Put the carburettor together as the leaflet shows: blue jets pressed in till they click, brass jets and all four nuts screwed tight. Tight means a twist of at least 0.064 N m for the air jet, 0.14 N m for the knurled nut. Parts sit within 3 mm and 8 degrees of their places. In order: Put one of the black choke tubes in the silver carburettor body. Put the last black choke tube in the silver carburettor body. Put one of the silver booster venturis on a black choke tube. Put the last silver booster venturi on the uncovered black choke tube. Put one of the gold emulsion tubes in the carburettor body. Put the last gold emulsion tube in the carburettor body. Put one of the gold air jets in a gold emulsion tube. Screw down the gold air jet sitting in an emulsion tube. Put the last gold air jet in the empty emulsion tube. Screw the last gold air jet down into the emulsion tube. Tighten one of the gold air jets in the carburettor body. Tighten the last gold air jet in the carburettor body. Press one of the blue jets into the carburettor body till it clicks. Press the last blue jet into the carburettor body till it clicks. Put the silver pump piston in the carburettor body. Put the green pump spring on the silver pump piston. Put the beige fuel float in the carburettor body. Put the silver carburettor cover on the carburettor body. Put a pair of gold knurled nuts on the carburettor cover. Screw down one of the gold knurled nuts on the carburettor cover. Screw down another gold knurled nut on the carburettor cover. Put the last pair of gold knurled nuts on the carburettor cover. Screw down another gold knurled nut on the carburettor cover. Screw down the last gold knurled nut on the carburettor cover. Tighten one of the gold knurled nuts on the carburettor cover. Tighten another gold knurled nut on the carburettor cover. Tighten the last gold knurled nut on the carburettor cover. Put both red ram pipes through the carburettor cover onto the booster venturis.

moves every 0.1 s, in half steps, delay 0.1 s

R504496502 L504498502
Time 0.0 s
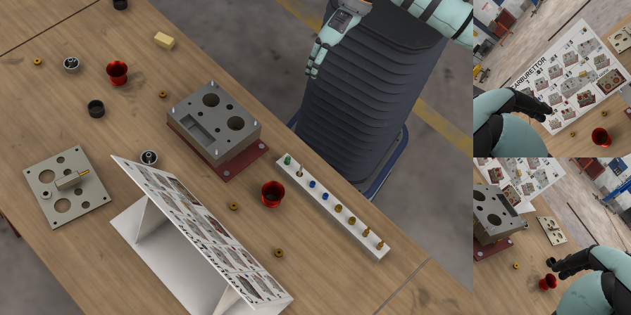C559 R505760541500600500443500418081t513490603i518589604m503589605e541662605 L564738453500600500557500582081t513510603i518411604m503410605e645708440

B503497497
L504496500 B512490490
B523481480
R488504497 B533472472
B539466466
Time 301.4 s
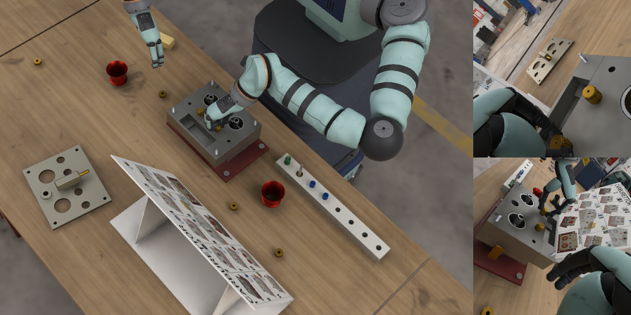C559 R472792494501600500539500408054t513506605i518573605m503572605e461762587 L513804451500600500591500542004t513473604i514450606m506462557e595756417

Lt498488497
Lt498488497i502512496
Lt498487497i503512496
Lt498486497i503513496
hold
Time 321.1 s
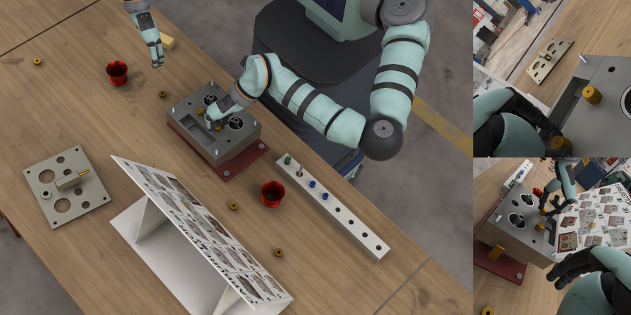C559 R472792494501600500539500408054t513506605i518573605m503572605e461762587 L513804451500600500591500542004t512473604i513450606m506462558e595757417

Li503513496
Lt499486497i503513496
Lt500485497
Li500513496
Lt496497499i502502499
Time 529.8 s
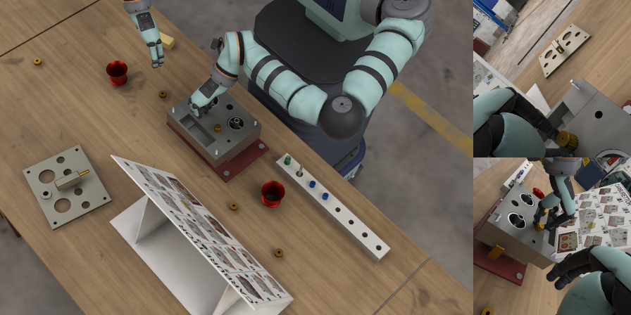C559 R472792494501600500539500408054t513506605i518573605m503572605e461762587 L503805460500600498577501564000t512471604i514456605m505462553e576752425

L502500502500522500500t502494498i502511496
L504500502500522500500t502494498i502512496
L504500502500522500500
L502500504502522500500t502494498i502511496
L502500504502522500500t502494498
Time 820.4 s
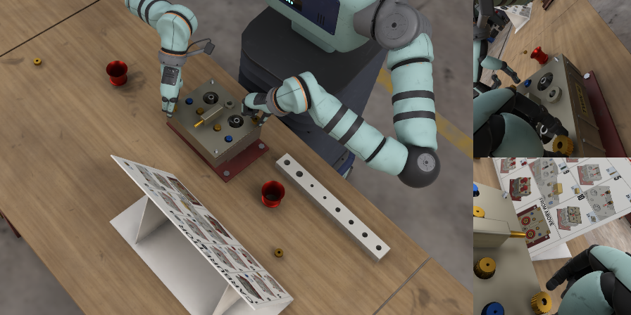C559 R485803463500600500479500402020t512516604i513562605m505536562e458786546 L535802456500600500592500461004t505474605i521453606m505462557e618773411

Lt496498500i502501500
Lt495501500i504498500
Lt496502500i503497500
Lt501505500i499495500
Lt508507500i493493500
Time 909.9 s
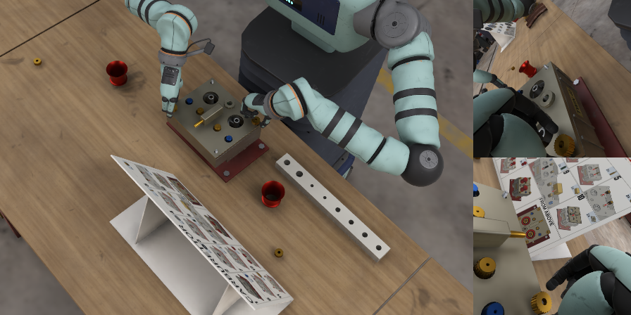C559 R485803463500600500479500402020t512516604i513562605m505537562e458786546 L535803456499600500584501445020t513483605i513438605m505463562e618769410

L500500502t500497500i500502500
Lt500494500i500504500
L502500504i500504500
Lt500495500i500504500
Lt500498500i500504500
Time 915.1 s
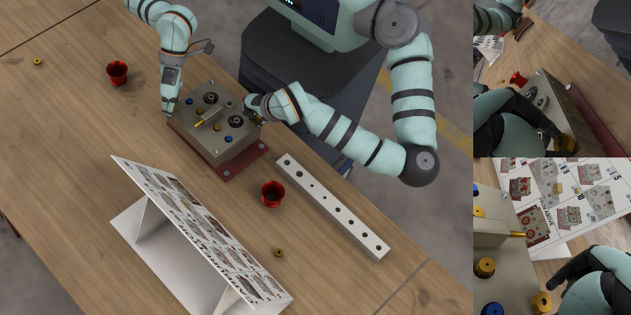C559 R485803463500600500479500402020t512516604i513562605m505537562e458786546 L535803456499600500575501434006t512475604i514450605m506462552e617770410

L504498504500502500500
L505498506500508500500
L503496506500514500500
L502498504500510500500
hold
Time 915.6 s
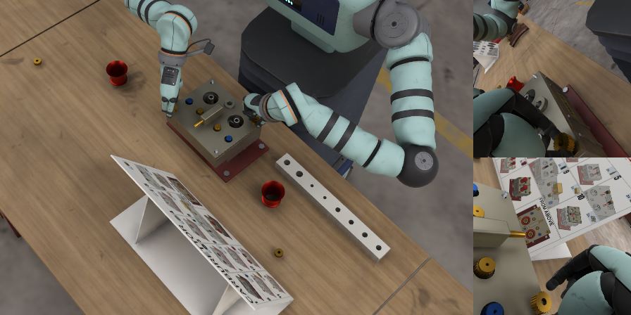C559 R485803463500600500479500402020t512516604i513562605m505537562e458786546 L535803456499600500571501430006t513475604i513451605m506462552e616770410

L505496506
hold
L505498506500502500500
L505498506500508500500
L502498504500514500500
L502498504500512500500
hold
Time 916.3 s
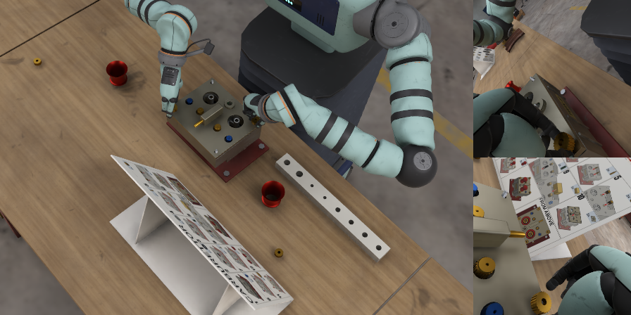C559 R485803463500600500479500402020t512516604i513562605m505537562e458786546 L535803456499600500566501425006t513475604i513451605m506462552e615770410

hold
L504498504500508498500
L504498504500514498500
L504498504500512500500
hold
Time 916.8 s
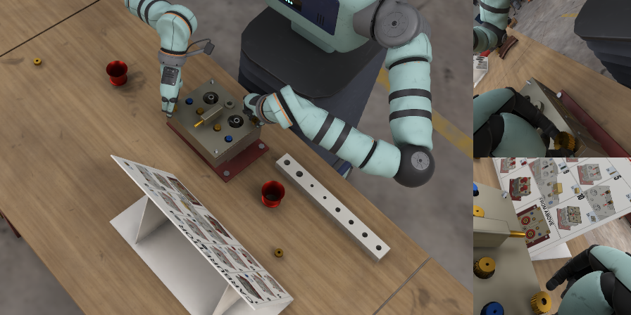C559 R485803463500600500478500402020t512516604i513562605m505537562e458786546 L535803456499600500561501421006t514475604i513451605m506462552e614770410

hold
L504498504500508500500
L502496504500514500500
L502496504500512500500
Lt499478492
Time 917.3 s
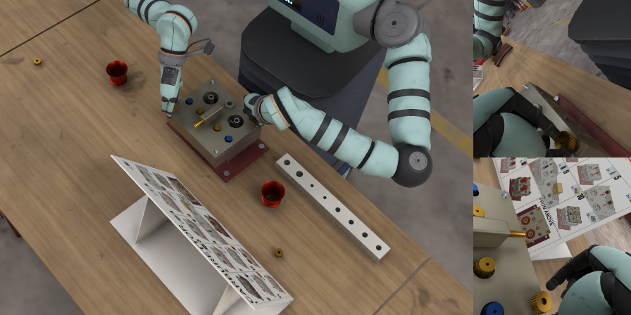C559 R485803463500600500479500402020t512516604i513562605m505537562e458786546 L534803456499600500555501417006t515475604i513451605m506462552e613770410

hold
hold
L505498506500508500500
L505498506500514500500
L505498506500510498500
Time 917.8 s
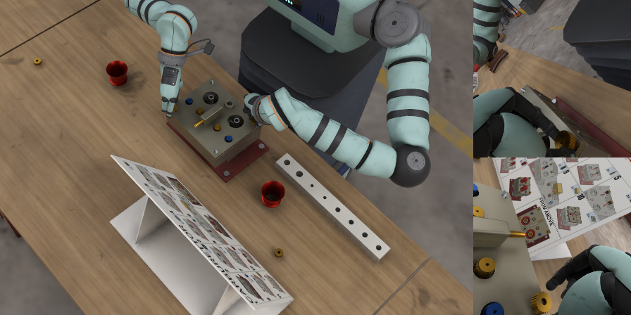C559 R485803463500600500479500402020t512516604i513562605m505537562e458786546 L534803456499600500550501413006t515475604i513451605m506462552e612770410

hold
L505496506500502500500t498479492
hold
L504498504500502500500
L504498504500508500500
L504498504500514500500
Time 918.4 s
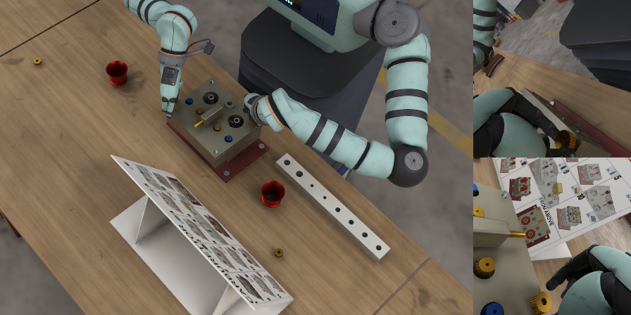C559 R485803463500600500479500402020t512516604i513562605m505537562e458786546 L534803456499600500547501412006t515475604i513451605m506462552e611770410

L504498504500512500500
hold
Lt497479492
hold
L504496502t507486494
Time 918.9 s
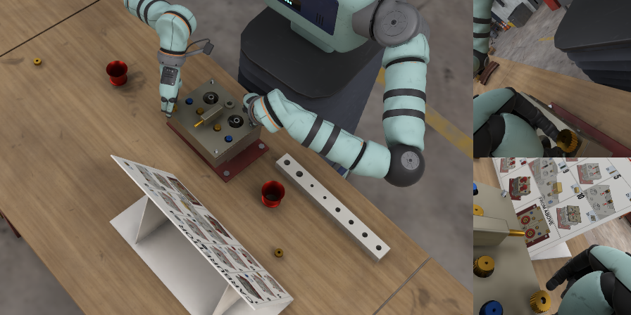C559 R485803463500600500478500402020t512516604i513562605m505537562e458786546 L534803456499600500542501409000t508461599i514454604m506462552e609770410

L506496497t506492497i503518491
hold
hold
Lt505493498i502519491
Li502519491
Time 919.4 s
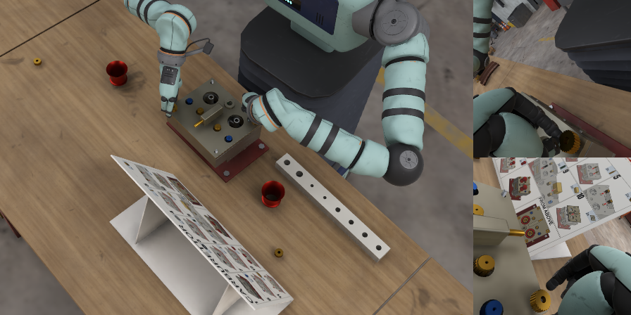C559 R485803463500600500478500402020t512516604i513562605m505537562e458786546 L533803456499600500542501409000t510458599i515455604m506462552e609770410

Lt505494498
Lt504502500i501511495m500501503
Lt504515504i500495500m500501506
Lt503525505i498484501m500501508
Lt503528506i498483501m500500504
Lt505532506m500500502
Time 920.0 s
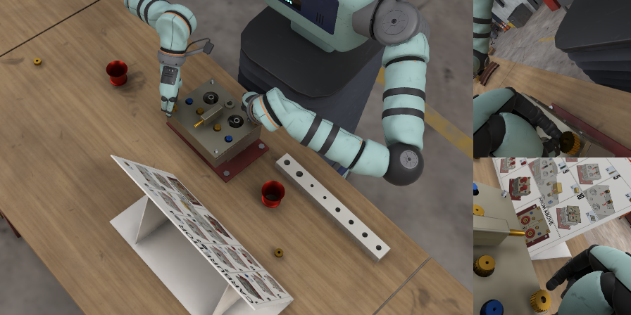C559 R485803463500600500479500402020t512516604i513562605m505537562e458786546 L533803456499600500542501409000t508462600i514446605m506463559e609770410

Lt508526502m500500502
Lt503507500i500498500m500500503
Lt500497500
Lt498493500
hold
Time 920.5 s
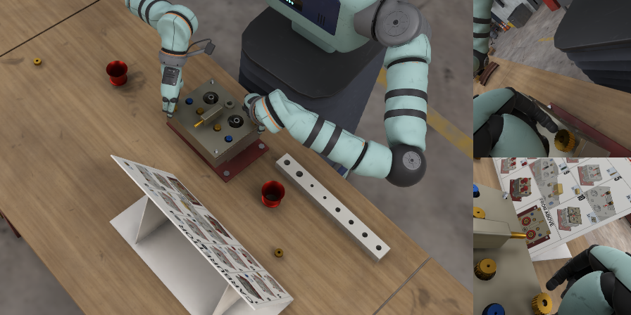C559 R485803463500600500479500402020t512516604i513562605m505537562e458786546 L534803456499600500542501409026t514489605i513437605m506463562e609770410

hold
hold
hold
R502490502 L504490504t500498500i500502500
R500480502 L506482503t501494499i501507499m500500499
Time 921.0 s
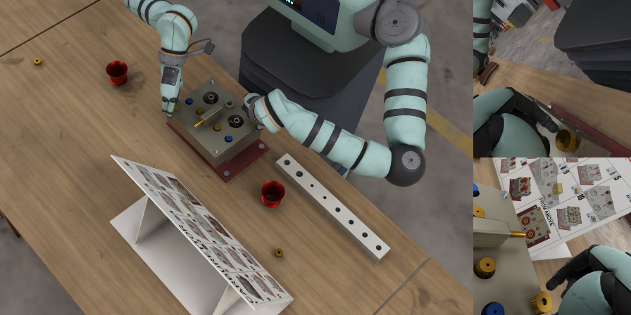C559 R485802463500600500479500402020t512516604i513562605m505537562e457786546 L534803456499600500542501409022t513485605i513437605m506463562e609770410

R500468502 L506470499t500490498i501511498m500500497
R496460502 L506464495t500501500i500499500m500500501
R483466512500504500500 L507468487500494498500t499503501m500500501
R468476521500508500500 L508476479500488498500
R449490533500512500500 L508484465500482500500
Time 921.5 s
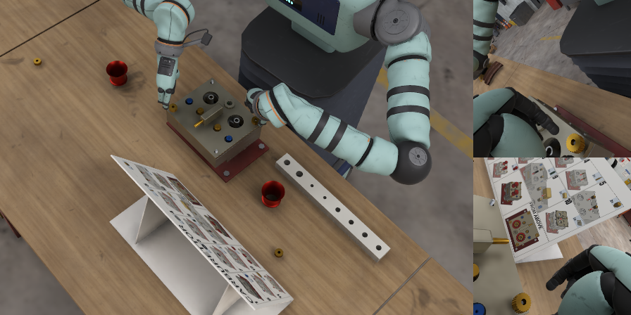C559 R481795465500600500476500403020t512516604i513562605m505537562e454780548 L536795453500600500546500411019t512483605i513439605m506463562e612764409

R430498541500516500500e492498561 L509492455500476500500t500501500
R420500546500516500500e495500569 L514496444500470500500
R415502549500518500500e497496571 L517494436498466500500
R413500553500518500500e499492570 L519498430498466500500
R411498557500518502500e501488570 L519500428500466500500
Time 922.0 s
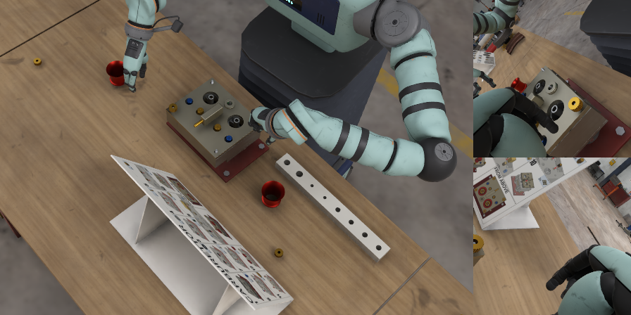C559 R459795478501600499461500408020t512516604i513562605m505537562e453778567 L539794436499600500569500428020t512484605i513438605m506463562e625761409

R409498556502518502500e504486562 L519500428500466500500
R409496552502518500500e505486552 L519498430498466500500
R411496549500518500500e507488544 L519500430498466500500
R415498549500518502500e506492536 L517500432500466500500
R419498549500518502500e507492529 L517498432500466500500
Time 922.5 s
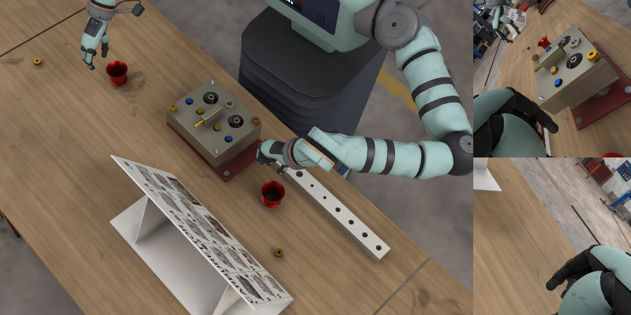C559 R434795492501600500446500416020t512516604i513562605m505537562e454774582 L544795416499600500589501454021t512484605i513438605m506463562e636757411

R423500548500518502500e506494523 L519498434498466500500
R423498548500518502500e506494519 L517498436498466500500
R423498550500518502500e504496516 L516504438500468500500
R428500546502516502500 L512504442500472500500
R436506539502514502500 L511508451498478500500
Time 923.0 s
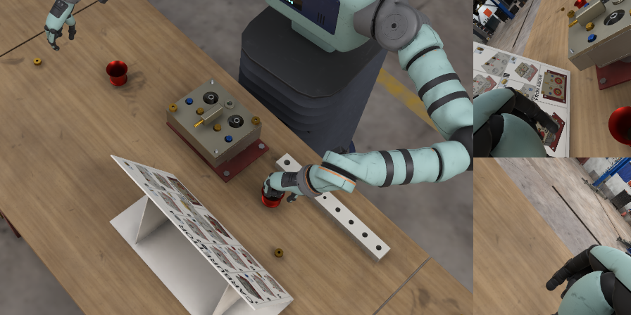C559 R413796506501600500433500426020t512516604i513562605m505537562e456773588 L548796399499600501598501483021t512484605i513438605m506463562e640755413

R447516532500510502500 L510516463498484498500
R458526524500506500500 L509526475498490500500
R468536517 L508536481
R471542515500502502500 L508542483
R475546513 L506546481
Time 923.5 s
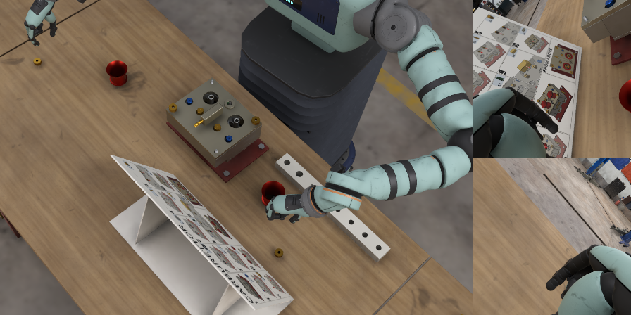C559 R401805512501600500429501429020t512516604i513562605m505537562e457776588 L550805391499600500600501491021t512484605i513438605m506463562e641759413

R479546512 L504546479500500500500
R481546512 L504546479
R481544512 L506542481
R481538510 L507536485
R483532508e504522483 L505530487
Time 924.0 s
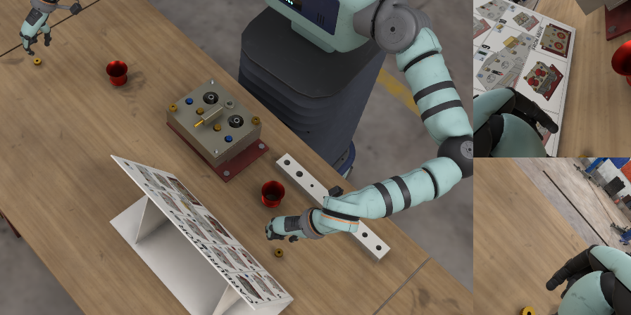C559 R395818515501600500429500430020t512516604i513562605m505537562e459782586 L551818385500600500600500491021t512484605i513438605m506463562e638767414

R487524507e505518485 L503522490
R490518505 L503514492
R494512505 L504506498
R496506504 L504504500
hold
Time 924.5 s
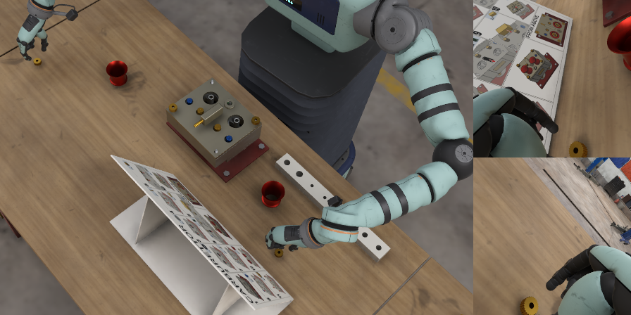C559 R392823516500600500429500430020t512516604i513562605m505537562e460785584 L551822383500600500600500491021t512484605i513438605m506463562e637769414

R502498500 L502498502
hold
hold
R500500500 L500502500
R500506496 L498508500
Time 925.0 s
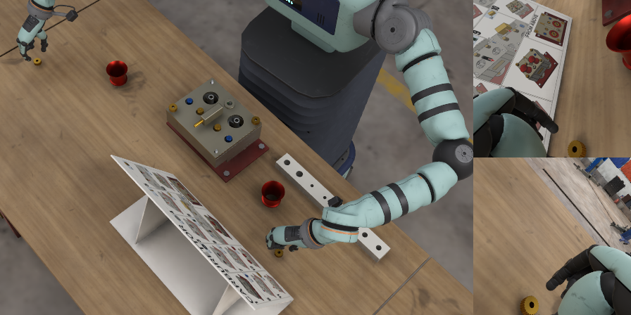C559 R391824516500600500429500430020t512516604i513562605m505537562e460785584 L551823383500600500600500491021t512484605i513438605m506463562e637770414

R500508496500498500500 L498512502
R502508498 L498512502
R502508500 L500510502
R500508500 L500510502
R500508502 L500508502
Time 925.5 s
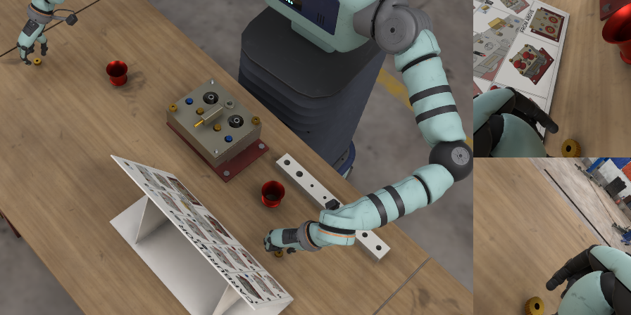C559 R391827515500600500430500429020t512516604i513562605m505537562e460787582 L551826383500600500600500491021t512484605i513438605m506463562e636772415

R502508502 L500508502
R502506502 L502508502
R500506502 L502508500
R500504502 L502506500
R502502502 L504504502
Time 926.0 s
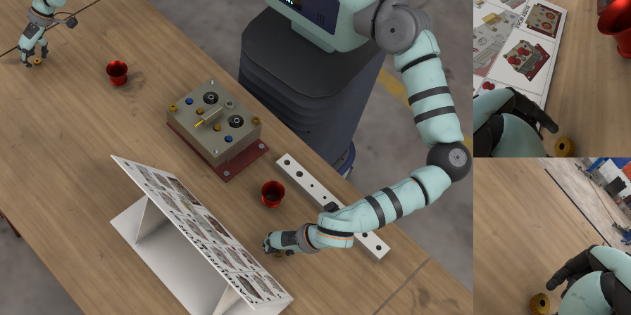C559 R391829515500600500430500429020t512516604i513562605m505537562e461788582 L550829383499600500600500491021t512484605i513438605m506463562e635773415

L504502502
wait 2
Rt501503500i500498500 Lt500496500i500503500
Rt501505500i500496500 L500498500t500494500i500505500
Rt500505500i500496500
R502496500t500504500i500496500 Lt500495500i500505500
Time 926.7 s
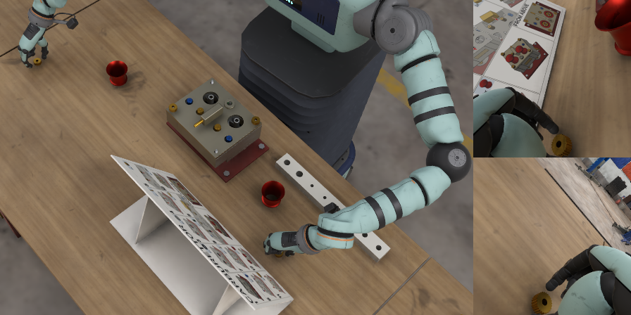C559 R391830515500600500430500429016t513519604i513560605m505537562e461788582 L551830383500600500600500491015t512480605i513441605m506463562e635774415

Rt500504500i500496500 L502498502t500495500i500505500
Ri500496500 Li500505500
Rt500504500i500496500 Lt500496500i500505500
Ri500496500 Lt500498499i500502499
Rt500504500i500496500 Lt501494498i501506498m500500499
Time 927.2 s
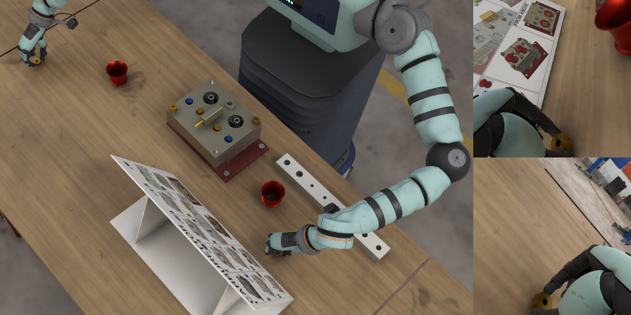C559 R391830515500600500430500429009t513524604i513555605m505537562e461788582 L551830383500600500600500491008t513475605i513446606m506463562e635774415

Rt500501500i500498500 Lt501490497i502509497m500500497
Rt500505498i501495498m500500498
Rt500506498i501494498m500500497 Lm500500497
Rt500508498i501492498 Lm500500497
Rm501500497
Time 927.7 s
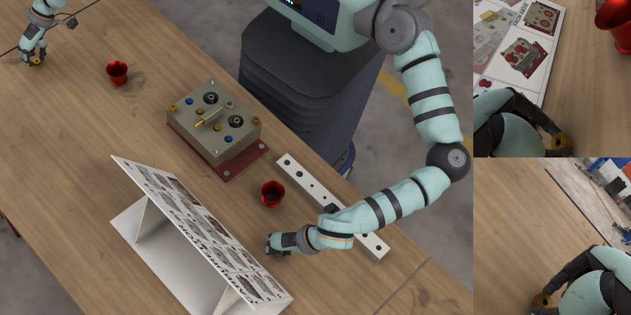C559 R391830515500600500430500429007t513525604i513553605m505537560e461788582 L551830383500600500600500491007t513474604i514447605m506463559e635774415

Lm500500497
Rt500505499i500496499m500500497
Rt501504499
Lm500500498
hold
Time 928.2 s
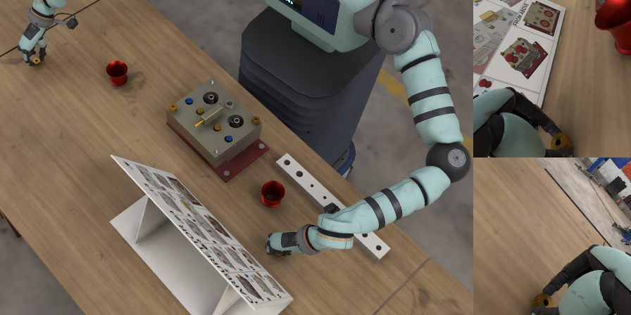C559 R391830515500600500430500429007t513525604i513553605m505537557e461788582 L551830383500600500600500491007t513474604i514447605m506463555e635774415

hold
Lm500499498
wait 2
R502488502 L500492502
R502478504 L500488502
R502464502 L500486502
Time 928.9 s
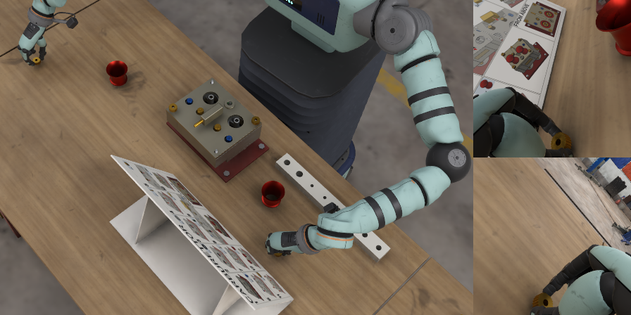C559 R391828515500600500430500429007t513525604i513553605m505537556e460787583 L550829383500600500600500491007t513474604i514447605m506462552e636773415

R502452498 L500484502
R502444498 L502478500
R506442497 L502472500
R512446497500496500500 L502468500
R520452496500488500500 L502468500
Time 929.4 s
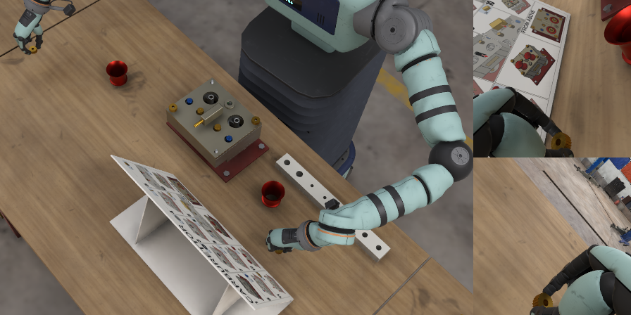C559 R392814514500600500430500428007t513525604i513553605m505537556e458781584 L550823383500600500600500491007t513474604i514447605m506462552e636770414

R528456495500480500500 L502470502
R537460492500472500500 L502470504
R545462491500468500500t500506499i501494499 L499466508502498500500
R547462489500468500500t500507498i501493498m500500499 L497466508
R547460489500466498500t500508498i501492498m500501498 L495466511500496500500
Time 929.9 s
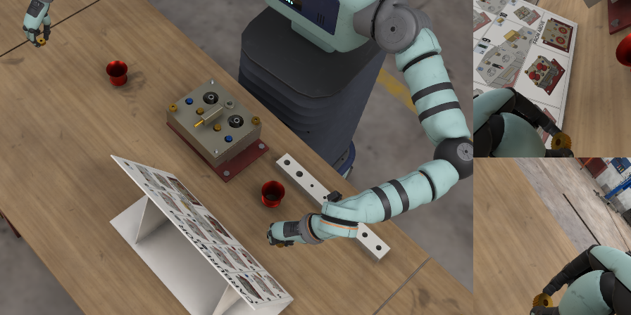C559 R402804512499600501450500413007t513526604i513553606m505537556e457776588 L550815384500600500600500492007t513474604i514447605m506462552e637766413

R547462487500466498500t500509497i501491497e496494498 L491466513500494500500
R549464487498466498500t501510497m500501498 L490464515500492500500
R549466487498466498500m500500498 L488462517500492500500
R553470486500466500500 L486458522500492500500
R557476486500466500500 L485458526500492500500
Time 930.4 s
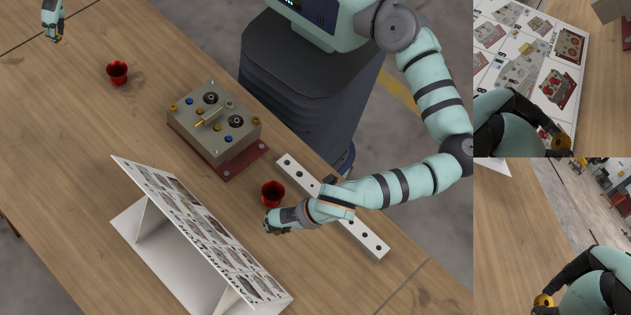C559 R415795507499600500481500402006t513526604i513552605m505538553e456774589 L546806388500600500600500499007t513474604i514447605m506462552e637761412

R561486490500468498500 L483458528500492500500
R566494493500468498500 L483460528500490500500
R570500495500466498500 L483462528500490502500
R574500494500466498500e504512498 L483464528500490502500
R576498492500466498500 L479472530502490500500
